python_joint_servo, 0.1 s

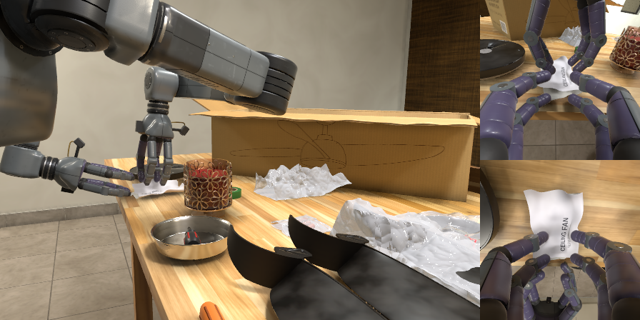R joints 68 34 -77 94 -100 93 6, 519 -20 47, -14 4 -99, -62 -78 6, 35, tips 22 -27 176, 22 27 176, -22 27 176, -22 -28 176. L joints 11 74 -53 136 153 11 -5, 473 36 35, 62 -73 -28, -74 -66 11, 30, tips 22 25 176, 22 -24 176, -22 -25 176, -22 24 176. Torso joints 541. Camera -379 -660 296, 91 38 -18, 39 -92 0
right.servo_j([1.185, 0.601, -1.348, 1.635, -1.741, 1.631, 0.104])
right.gripper.move(0.035)
right.move_thumb(0.022, -0.027, 0.176)
right.move_index(0.022, 0.027, 0.176)
right.move_middle(-0.022, 0.027, 0.176)
right.move_ring(-0.022, -0.028, 0.176)
left.servo_j([0.196, 1.297, -0.917, 2.381, 2.670, 0.186, -0.087])
left.gripper.move(0.030)
left.move_thumb(0.022, 0.025, 0.176)
left.move_index(0.022, -0.024, 0.176)
left.move_middle(-0.022, -0.025, 0.176)
left.move_ring(-0.022, 0.024, 0.176)
torso.move(0.541)

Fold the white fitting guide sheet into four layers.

right.servo_j([1.172, 0.611, -1.346, 1.642, -1.740, 1.610, 0.089])
right.gripper.move(0.036)
right.move_thumb(0.022, -0.026, 0.176)
left.servo_j([0.194, 1.295, -0.918, 2.377, 2.669, 0.184, -0.084])
left.gripper.move(0.029)
left.move_thumb(0.022, 0.024, 0.175)
left.move_middle(-0.022, -0.026, 0.176)
